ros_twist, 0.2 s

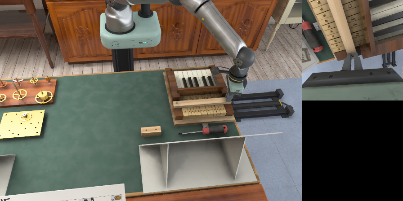R 577 443 72, 0 0 -100, -98 21 0, 8. Base. Camera 1243 6 891, -64 9 -76, 12 99 2

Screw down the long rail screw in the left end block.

twist: {linear: {x: 0.002, y: 0.002, z: -0.001}, angular: {x: -0.02, y: 0.04, z: -0.02}}
gripper: {position: 0.023}
cmd_vel: {linear: {x: 0.000, y: 0.000}, angular: {z: 0.00}}
